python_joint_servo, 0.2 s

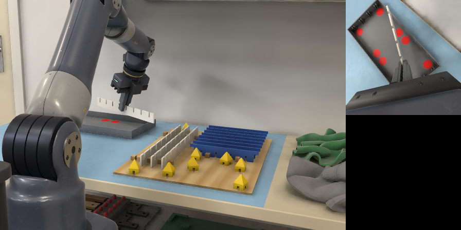R joints -5 46 61 23 60 -65, 659 131 879, 21 36 -91, 87 -50 0, 3. Torso joints 382. Base. Camera -534 -448 1171, 92 31 -23, 33 -94 2
arm.servo_j([-0.088, 0.807, 1.064, 0.408, 1.051, -1.129])
arm.gripper.move(0.003)
torso.move(0.382)
base.move(0.000, 0.000, 0.000)

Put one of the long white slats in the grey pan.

arm.servo_j([-0.093, 0.813, 1.054, 0.412, 1.053, -1.144])
arm.gripper.move(0.000)
